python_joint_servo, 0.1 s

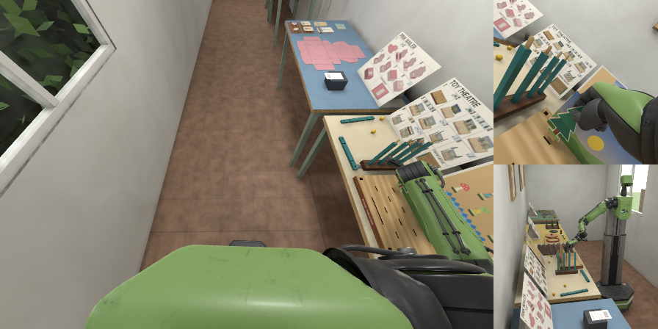R joints -3 55 82 -67 77, 419 -653 951, 2 -32 -95, 35 -89 31, 0, tips 20 60 116, 23 72 128, 4 65 129, -9 33 67. Torso joints 812. Base. Camera 118 1 1551, 51 2 -86, 3 -100 0
arm.servo_j([-0.050, 0.957, 1.434, -1.178, 1.339])
arm.gripper.move(0.000)
arm.move_thumb(0.020, 0.060, 0.116)
arm.move_index(0.023, 0.072, 0.128)
arm.move_middle(0.004, 0.065, 0.129)
arm.move_ring(-0.009, 0.033, 0.067)
torso.move(0.812)
base.move(0.000, 0.000, 0.000)

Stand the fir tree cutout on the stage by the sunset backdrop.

arm.servo_j([-0.056, 0.972, 1.457, -1.199, 1.348])
arm.move_thumb(0.021, 0.077, 0.104)
arm.move_index(0.022, 0.062, 0.126)
arm.move_middle(0.004, 0.055, 0.125)
torso.move(0.789)
